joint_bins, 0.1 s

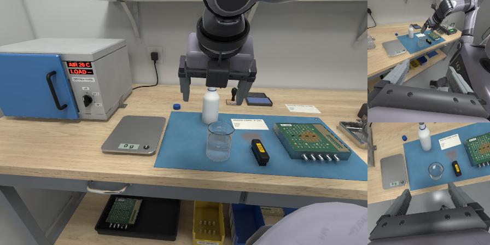R joints -3 135 32 123 -71 83 96, 370 -335 234, 37 -36 -86, -73 -68 -3, 94. L joints 82 39 -27 108 -58 85 -7, 343 106 351, -1 -89 -45, -100 0 3, 94. Torso joints 337. Camera 128 -58 384, 66 -55 -51, -64 -77 0

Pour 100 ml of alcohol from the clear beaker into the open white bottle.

112 129 134 122 123 134 143 255 129 128 128 127 128 128 128 255 127
